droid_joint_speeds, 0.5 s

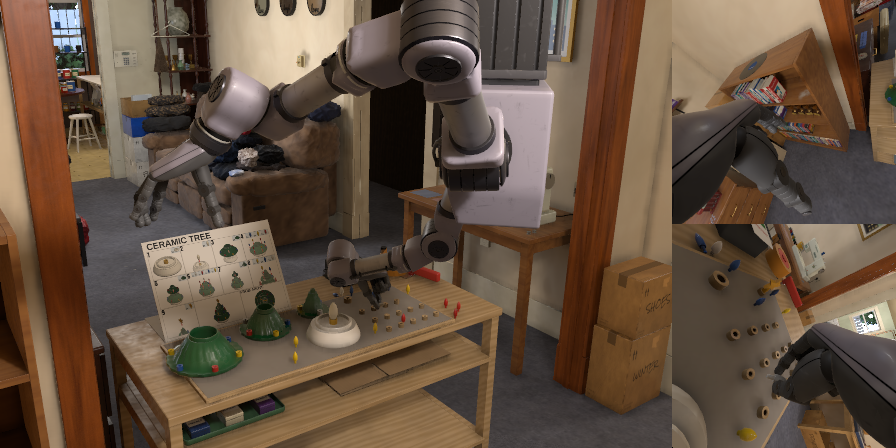R joints 8 14 61 -19 -100 97, 298 -491 941, -40 9 -91, -32 -94 5, 1, tips 15 35 125, 21 57 126, 5 44 68, -11 41 61, -27 38 55. L joints -5 128 127 86 -36 55, 488 386 1467, 0 0 -100, -100 0 0, 96, tips 15 12 123, 26 -105 124, 5 -106 125, -16 -106 122, -40 -102 103. Torso joints 803. Base. Camera 34 1327 1788, 20 -93 -31, -98 -21 0

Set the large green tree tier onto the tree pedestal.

[-0.19, -0.13, 0.00, -0.69, 0.37, -0.82, 1.00, 0.000, 0.000, 0.000, 0.000, 0.000, 0.000, 0.000, 0.000, 0.000, 0.000, 0.000, 0.000, 0.000, 0.000, 0.000, 0.00, 0.00, 0.00, 0.00, 0.00, 0.00, 0.00, 0.000, 0.000, 0.000, 0.000, 0.000, 0.000, 0.000, 0.000, 0.000, 0.000, 0.000, 0.000, 0.000, 0.000, 0.000, 0.000, 0.000, 0.000, 0.000]
